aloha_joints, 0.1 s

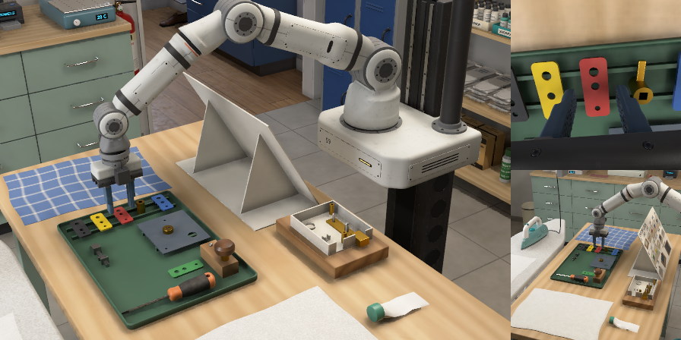R joints 11 60 67 0 52 -100, 733 -125 44, 1 0 -100, -100 1 -1, 42. Torso joints 609. Base. Camera 1240 1314 933, -46 -75 -47, -84 54 -2
[0.184, 1.055, 1.173, 0.004, 0.904, -1.747, 0.38, 0.609, 0.000, 0.000, 0.000]

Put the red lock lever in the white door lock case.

[0.179, 1.081, 1.175, 0.000, 0.874, -1.743, 0.38, 0.609, 0.000, 0.000, 0.000]
